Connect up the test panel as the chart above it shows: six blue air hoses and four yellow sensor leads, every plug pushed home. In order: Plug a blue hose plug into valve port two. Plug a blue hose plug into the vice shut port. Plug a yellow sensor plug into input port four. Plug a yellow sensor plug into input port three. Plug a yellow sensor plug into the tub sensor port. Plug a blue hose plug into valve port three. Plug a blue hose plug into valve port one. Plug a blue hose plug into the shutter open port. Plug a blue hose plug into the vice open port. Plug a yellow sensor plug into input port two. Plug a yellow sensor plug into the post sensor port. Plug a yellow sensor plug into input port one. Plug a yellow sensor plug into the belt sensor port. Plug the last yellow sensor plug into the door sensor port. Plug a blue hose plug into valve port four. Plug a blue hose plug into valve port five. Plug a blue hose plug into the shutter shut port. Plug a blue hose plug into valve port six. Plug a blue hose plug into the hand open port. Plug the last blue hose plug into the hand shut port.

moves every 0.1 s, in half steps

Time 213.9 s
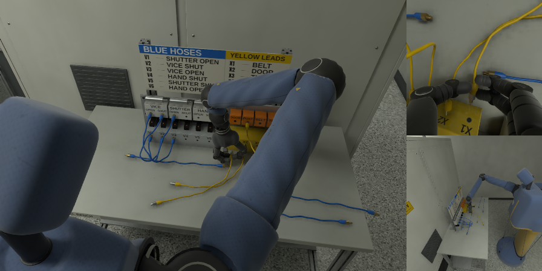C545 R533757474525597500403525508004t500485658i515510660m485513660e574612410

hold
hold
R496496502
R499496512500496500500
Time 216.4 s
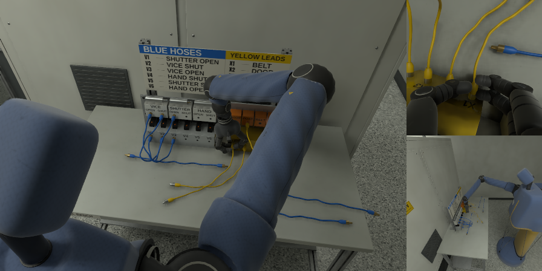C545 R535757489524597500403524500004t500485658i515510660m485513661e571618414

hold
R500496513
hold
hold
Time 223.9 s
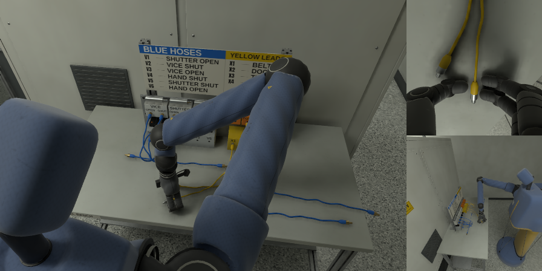C545 R470767425500600500539500408022t500477658i515522660m485521660e557618421

hold
hold
Rt500504500i500495500m500496500
R499500498
Rt500504500m500496500
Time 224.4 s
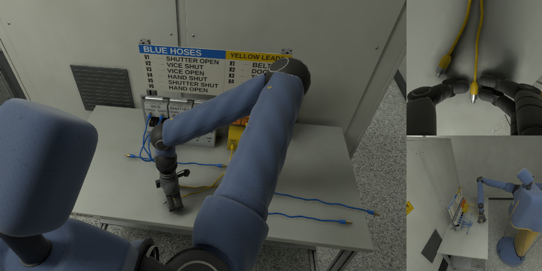C545 R470767425500600500539500408015t500480658i515518660m485518660e557618421

Rt500503500i500496500m500496500
Rt500503501i500496501m500496501
Ri500496501m500496501
Rt500498500i500496500m500501500
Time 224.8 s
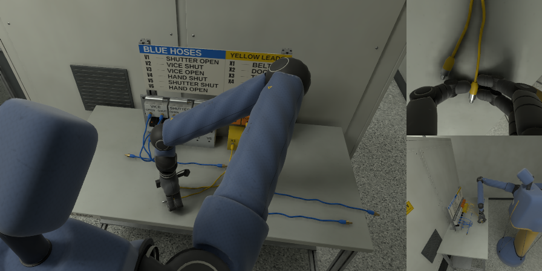C545 R470767425500600500539500408010t500482659i515514660m485515660e557618421

Ri500495500
Ri500495500
R497500499i500495500
Rt500501500i500501500
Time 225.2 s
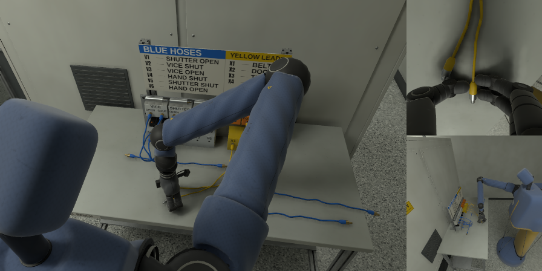C545 R470767425501600500539500408011t500480658i515510660m485517660e557618421

Rt500509497i500495497m500494498
Rt500516492i500490494m500488495
Rt500520489i500485491m500484492
hold
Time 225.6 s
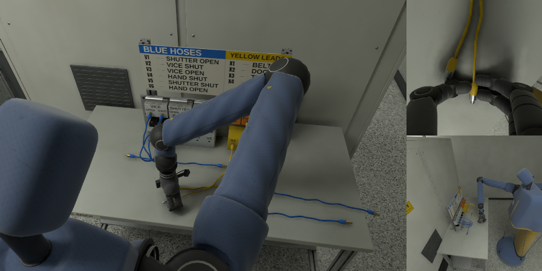C545 R470767425501600500539500408005t500484657i515509659m485514659e557618421

Rt500516491i500486493m500487494
Rt500512493i500489494m500489495
hold
Rt500514492i500488494m500488495
Rt500513493i500489494m500489495
Rt500514492i500488494m500488495
Rt500516491i500486493m500487494
Rt500517489i500485491m500485492
Rt500518489i500484491m500484492
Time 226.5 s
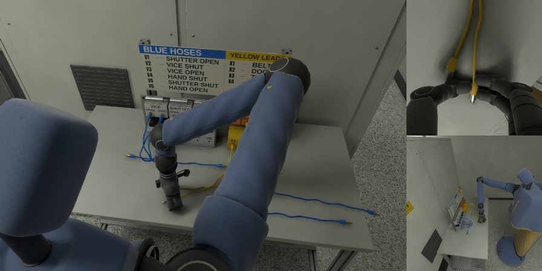C545 R470767425501600500539500408005t500484658i515509660m485514659e557618421

R499494498
R499478498
R504456503500504500500t500517490i500485492m500486493
R523434517500514500500t500514492i500488493m500488494
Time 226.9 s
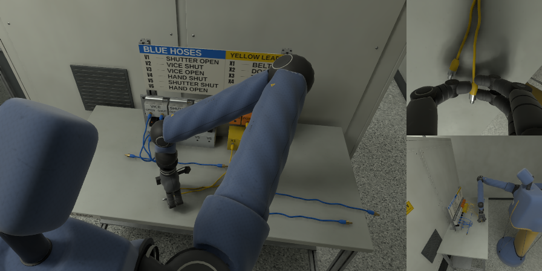C545 R471761426501600500537500407005t500484658i515509660m485514660e559615420

R547418532500524500500
R568406545500532500500t500516490i500486492m500487493e574440444
R579402553500538500500t500518489i500485491m500485492e575438437
R583406557500540500500t500519488i500483490m500484491e571442434
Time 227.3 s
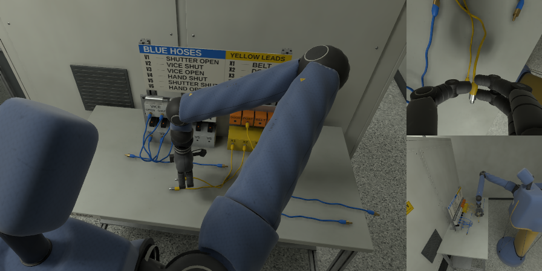C545 R486742436500600501513501401005t500484658i515509660m485514660e573602408

R586418558499542498500
R592436561499548498500
R598454563500556500500
R599470560500566500500e554506457
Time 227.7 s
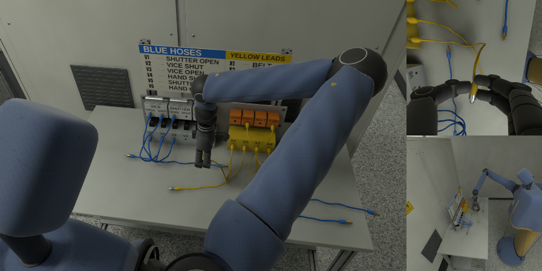C545 R507730449499600500475500403004t500484658i515508660m485514660e587596395

R598476559500574500500e544512465
R595480558502580499500e540518469
R594484556502582499500e537520471
R594482556502582499500e531518477
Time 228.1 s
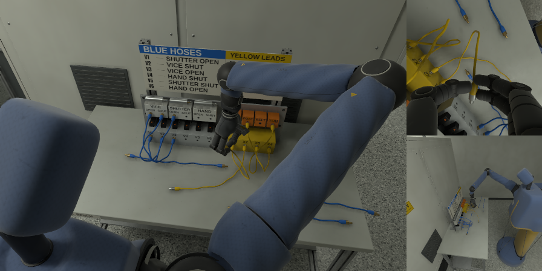C545 R528726462499600500425499434004t500484658i515508660m485513659e596599388

R594484556502582499500e526520481
R596486555504580498500e522522486
R597492557503580496500e518524490
R595496558502572499500e509524500
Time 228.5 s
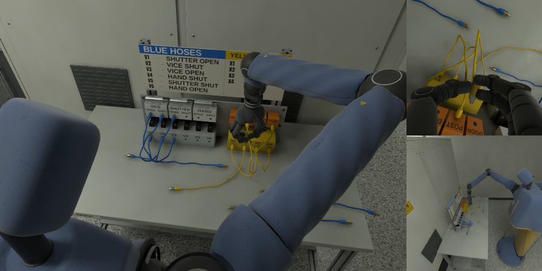C545 R549724474500600501401500487004t500484659i515507660m485513659e601602384

R587502555502560499500
R564516547503538496500
R539526538503516496500
R518528533
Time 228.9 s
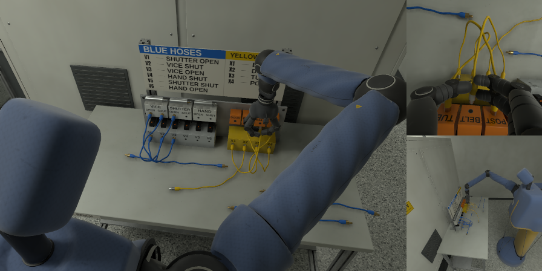C545 R562729484500600502401500512004t500484659i515507660m485513659e601607386

R505520527502500499500
R498510513502500499500
R496500502t500516490i500487492m500487493
Rt500514492i500489494m500488495
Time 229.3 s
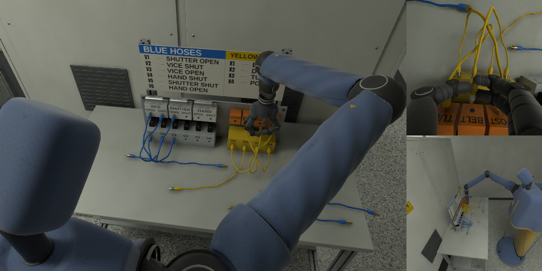C545 R562731487500600502401500512004t500484659i515508660m485513659e600609388

hold
R497496499
hold
R498496508497496499500
